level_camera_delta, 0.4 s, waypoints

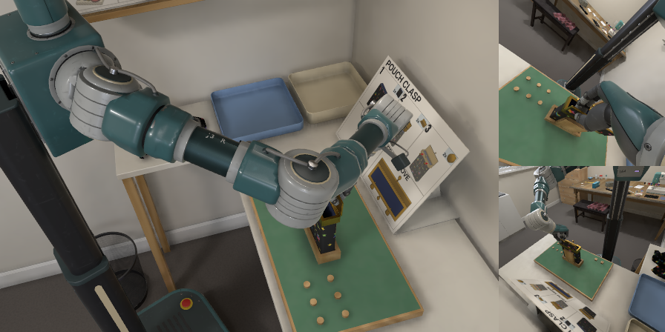R 126 836 695, 0 100 0, -97 0 -24, 0, tips 15 39 124, 23 53 125, 7 53 125, -10 43 56, -22 41 51. Base. Camera 1066, -6 72 69, 100 9 0

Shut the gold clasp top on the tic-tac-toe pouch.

R499501499500500500501t501508497i499497498m499494497r500500500l501500500
